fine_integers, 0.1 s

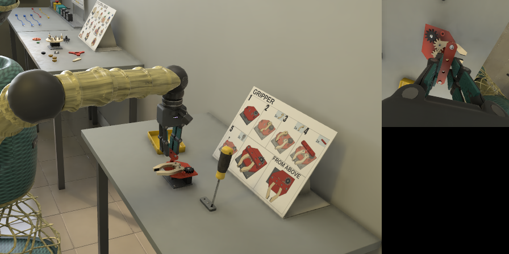R 676 -181 124, -1 0 -100, -91 -41 1, 21. Base. Camera 625 -1440 769, 8 91 -41, 100 -6 7
67636,-18097,12447,26335,-17102,-115,2141,0,0,0

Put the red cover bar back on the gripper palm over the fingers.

70329,-18568,11011,26333,-17133,25,0,0,0,0
